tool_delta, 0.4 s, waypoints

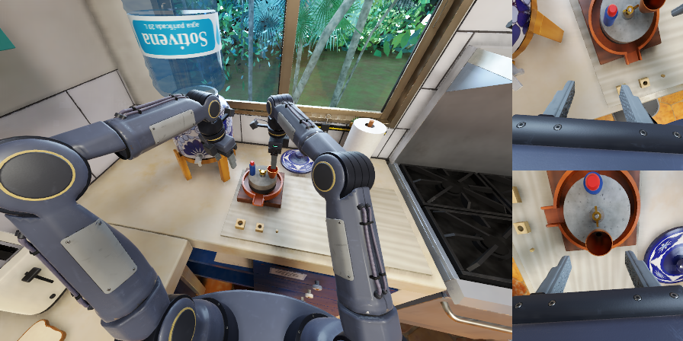R 76 479 547, 0 100 0, 20 0 98, 74. L -107 420 470, 12 98 17, 82 0 -58, 62. Base. Camera 694, 0 71 71, 100 0 0

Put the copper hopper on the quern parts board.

R499499501500500500500 L500500500500500500497 B500500500
